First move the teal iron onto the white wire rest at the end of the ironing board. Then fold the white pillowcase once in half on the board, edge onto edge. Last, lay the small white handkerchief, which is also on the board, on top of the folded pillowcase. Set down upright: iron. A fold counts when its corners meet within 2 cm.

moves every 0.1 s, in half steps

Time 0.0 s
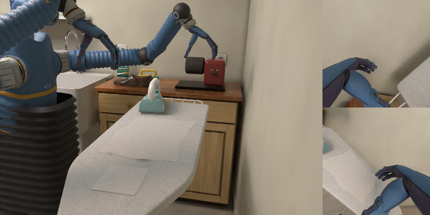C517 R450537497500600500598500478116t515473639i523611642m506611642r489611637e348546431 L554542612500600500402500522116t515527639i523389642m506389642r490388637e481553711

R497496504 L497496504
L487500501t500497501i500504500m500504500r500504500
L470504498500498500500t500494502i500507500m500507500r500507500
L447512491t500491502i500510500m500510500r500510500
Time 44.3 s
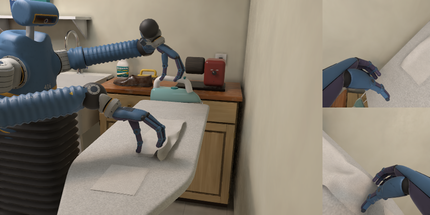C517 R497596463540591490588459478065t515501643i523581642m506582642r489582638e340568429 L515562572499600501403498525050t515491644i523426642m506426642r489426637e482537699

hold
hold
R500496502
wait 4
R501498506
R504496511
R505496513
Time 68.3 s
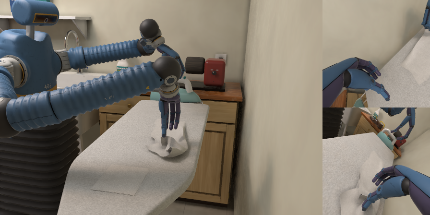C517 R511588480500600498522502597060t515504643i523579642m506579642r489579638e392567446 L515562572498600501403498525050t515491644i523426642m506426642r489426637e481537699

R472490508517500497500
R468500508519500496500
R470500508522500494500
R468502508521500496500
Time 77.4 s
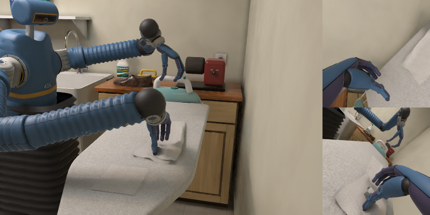C517 R503598471506597525521475594059t513505643i523579642m506579642r489579638e380579441 L515562572499600501403498524050t515491644i523426642m506426642r489426637e481537699

R480500498
R480502498t504497500
R480502500t504497500
R480500500t504497499
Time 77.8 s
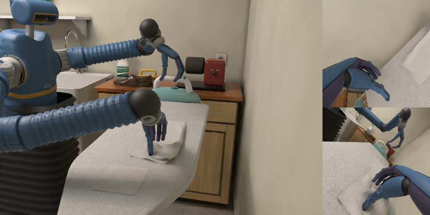C517 R500598470506597525521475594059t514505644i523579642m506579642r489579638e377579440 L515562572499600501403498525050t515491644i523426642m506426642r489426637e481537699

R480500498
R482500498t504497499
R482500500
R480500500
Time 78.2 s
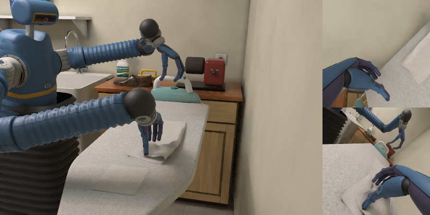C517 R496598469506597525521475594059t515505643i523579642m506579642r489579638e373580439 L515562572499600501403498525050t515491644i523426642m506426642r489426637e481537699

R480500500
R484500499t503496499
Rt502495499
hold
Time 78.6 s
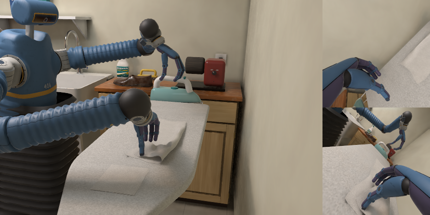C517 R494598469506597525521474594059t516505643i523579642m506579642r489579638e371580438 L515562572499600501403498524050t515491644i523426642m506426642r489426637e481537699

hold
R497482504
R496464501t501495499
R496444497502502500500t499498500
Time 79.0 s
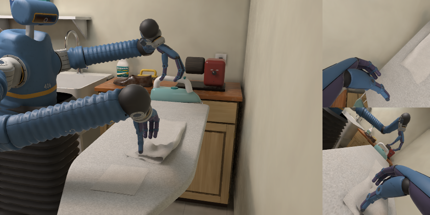C517 R493594469506597525521474594063t517501643i523579642m506579642r489579638e371579438 L515562572499600501403498525050t515491644i523426642m506426642r489426637e481537699

R497436493t498502500
R495444493498508502500t498503500
R495462493493514503500
R494474491491520504500
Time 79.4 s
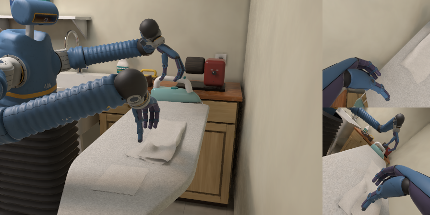C517 R493585466506597522529477593060t515504643i523579642m506579642r489579638e371575437 L515562572499600501403498524050t515491644i523426642m506426642r489426637e481537699

R494476489491520504500
R495476487489520502500e485480493
R495478487491520502500
R494480489491518502500
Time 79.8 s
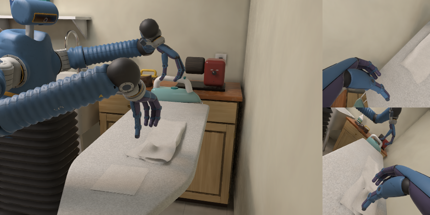C517 R492581463506599515542484589059t515504643i523579642m506579642r489579638e367571435 L515562572499600501403498524050t515491644i523426642m506426642r489426637e481537699

R496486491494514501500
hold
hold
hold
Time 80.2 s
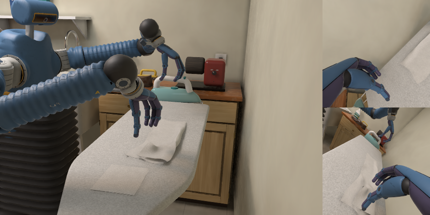C517 R492580462507599513547485587059t515504643i523579642m506579642r489579638e366570435 L515562572499600501403498524050t515491644i523426642m506426642r489426637e481537699

R499496504500508500500 L498500498
R502498502500516498500 L496506491498500498500
R502500500500524498500 L495512485497500495500
R504502501501530496500 L496514481497500493500
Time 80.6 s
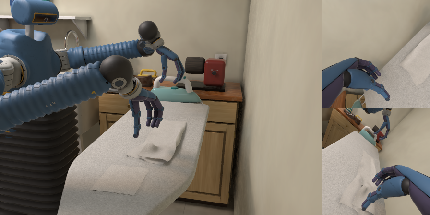C517 R493581461509599512557485581059t515504643i523579642m506579642r489579638e363570434 L514564569501600500403501525050t515491644i523426642m506426642r489426637e482538698

R505502503501534496500 L497518475498500491500
R508502502501536494500 L496522471498500491500
R508500502501536494500 L495526466498500489500e505508468
R507500504503536495500 L493526464496500489500
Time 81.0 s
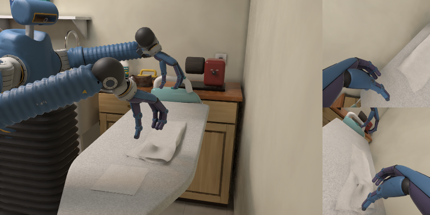C517 R495582461515598510575482563059t515504643i523579642m506579642r489579638e356570432 L514569562508600498403508524050t515491644i523426642m506426642r489426637e483539693

R505502503503536495500 L493526464496500489500
R506502501501536496500 L495528464496500489500
R507502504501534496500e480494496 L495526464496500489500
R507502504501534494500e482494496 L495526464496500489500
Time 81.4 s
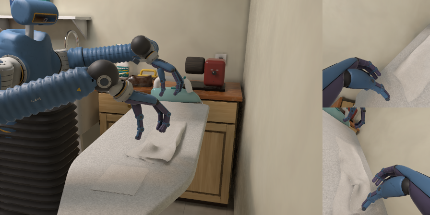C517 R497583461520598507588479542059t515504643i523579642m506579642r489579638e351569431 L514576554515599496404515524050t515491644i523426642m506426642r489426637e483542687

R505502503501534494500e486496497 L493528464496500489500
R505502503501534496500 L493528464496500489500
R505500503501534496500 L495528464496500489500
R505502503501532496500 L495528464498500489500e502512464
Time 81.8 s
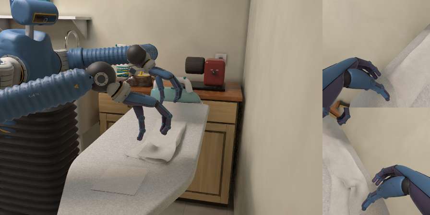C517 R499584461524597503595476518059t515504643i523579642m506579642r489579638e348568430 L514582546522597494406523524050t515491644i523426642m506426642r489426637e484545681

R505504503501530496500 L496528471498500489500
R505502503501530496500 L495526474498500491500
R505502503499530496500 L496528481497500493500
R503502505499528496500 L499526487
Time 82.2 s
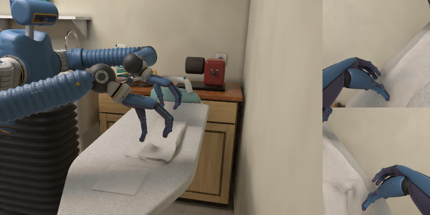C517 R501586461527596498596473498059t515504643i523579642m506579642r489579638e348568430 L514588540528596493407529523050t515491644i523426642m506426642r489426637e484548675

R503504505501528496500 L497524493
R504504503500526498500 L497522495
R505508503500524498500 L498520498
R505514503500520498500 L500518500
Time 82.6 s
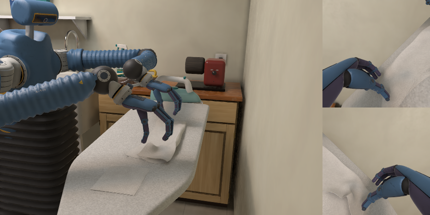C517 R502588461528596494594472480059t515504643i523579642m506579642r489579638e350570431 L514594539528596493407529523050t515491644i523426642m506426642r489426637e484551674

R507528504500512498500e512508502 L500516502e499510494
R508538502 L497514504
R504536501 L497510504
R500530502 L498510502
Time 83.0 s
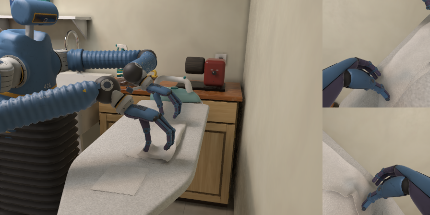C517 R503596460528596494593471476059t515504643i523579642m506579642r489579638e350571431 L513597539528596493407529523050t515491644i523426642m506426642r489426637e484553674

R499516504 L500506502
hold
hold
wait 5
L500496500t500501500
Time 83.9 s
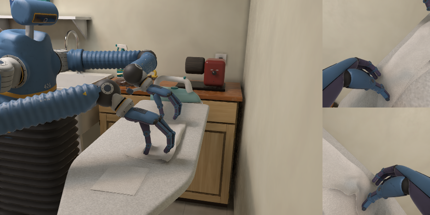C517 R503598461528596494593471477059t515504643i523579642m506579642r489579638e350572431 L514598539528596493407529523049t515491644i523426642m506426642r489426637e484553674

Rt500498500
L498496502
hold
hold
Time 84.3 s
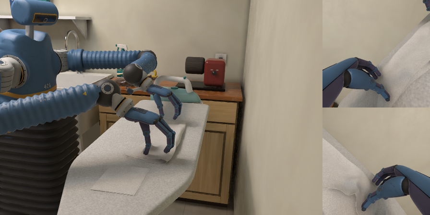C517 R503598461528596494593471477060t515504644i523579642m506579642r489579638e350572431 L514598539528596493407529523050t515492644i523426642m506426642r489426637e484553674

hold
L500498502
L500500502
Rt499499499
R495498503 L499500506
R489498504 L500500508
R485496505 L501498513
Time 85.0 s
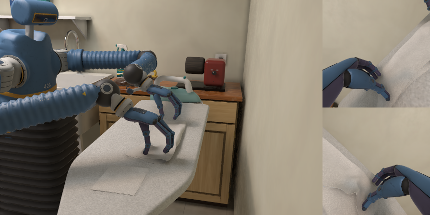C517 R502598461528596494593471477059t514505643i523579642m506579642r489579638e349572431 L514598539528596493407529523050t516491644i523426642m506426642r489426637e485554674

R485496505 L503498513
R485496505t500497499 L503500513t499500500
R484496507 L503500513
R482496506 L503498515
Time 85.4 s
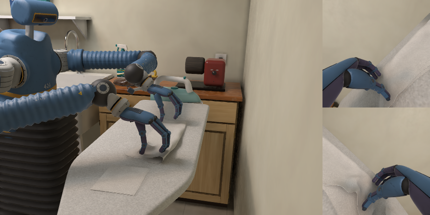C517 R499598462528596493593471477059t514505643i523579642m506579642r489579638e347571430 L514598541528596493407529523050t516491644i523426642m506426642r489426637e485554676

R485498505 L503498515t498500500
R485496505t501496499 L503500513
R484496507 L503500513t498500500
R482498506 L503498513t497500499
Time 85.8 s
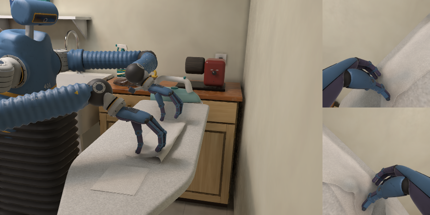C517 R496598462528596493593471477060t515504643i523579642m506579642r489579638e344571430 L515598544528596493407528523050t516491644i523426642m506426642r489426637e485554678

R483498505 L503498515
R487498503 L502498511
L501498506t498502499
Rt499496499 Lt499503499
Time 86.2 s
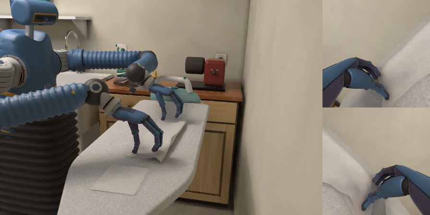C517 R494598463528596493593471477060t516504643i523579642m506579642r489579638e342570430 L516598545528596493407529523047t514489644i523426642m506426642r489426637e485555680

R499498504 Lt499504499
hold
R499494504 L499494504t499504499
R499476504 L497478504t499505499
R498456502498500500500 L497458504
R493438494t500501500 L498438512t501502500e499472506
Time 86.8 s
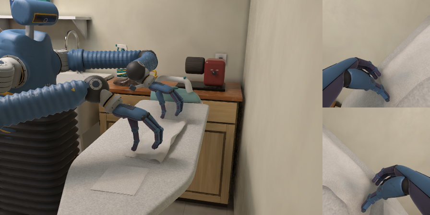C517 R494594463528596493593471477063t515501643i523579642m506579642r489579638e342570430 L516595545528596493407529523051t514493644i523426642m506426642r489426637e485553680

R485434485499500504500t500502500 L497434526500500502500t501499500e498470518
R476442468502500511500 L495442544502500509500e498474530
R470454459503500515500 L494456556503500515500e498484540
R470466457503500515500 L495468554505500515500e497486534
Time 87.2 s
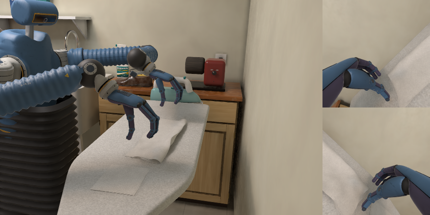C517 R489583456522597494594477476060t515504643i523579642m506579642r489579638e341566429 L515584553523597494406523524050t515491644i523426642m506426642r489426637e484547687

R476474468504500511500 L495476542504500511500
R486484481 L497482524
hold
hold
